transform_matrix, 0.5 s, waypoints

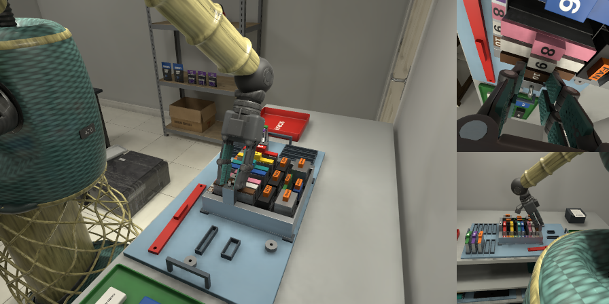R 660 -107 999, -9 -49 -87, 98 -19 0, 30. Base. Camera 784 -606 1372, -22 83 -51, 97 25 -1
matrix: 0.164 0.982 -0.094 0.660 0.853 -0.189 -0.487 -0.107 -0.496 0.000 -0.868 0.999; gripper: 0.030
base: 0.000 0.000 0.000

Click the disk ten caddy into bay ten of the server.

matrix: 0.164 0.982 -0.095 0.660 0.850 -0.190 -0.492 -0.108 -0.501 0.000 -0.866 0.998; gripper: 0.045
